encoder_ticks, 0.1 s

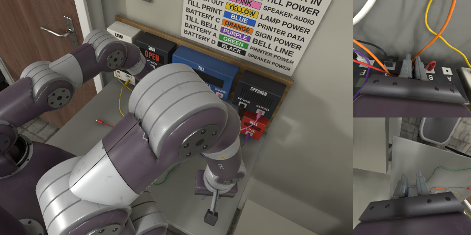R joints 30 -19 58 119 22 18 -76, 269 -282 207, 13 6 -99, -43 90 0, 24. L joints -16 81 -10 79 116 -11 -103, 627 65 47, 45 5 -89, 0 100 6, 11. Torso joints 792. Base. Camera -50 -307 896, 57 26 -78, 48 -88 6
2393,1832,2713,3397,2293,2258,1186,24,1864,2966,1934,2947,3368,1919,874,11,792,0,0,2048

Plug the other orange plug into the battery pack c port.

2391,1835,2712,3396,2292,2258,1189,24,1867,2981,1922,2922,3438,1912,799,0,792,0,0,2048
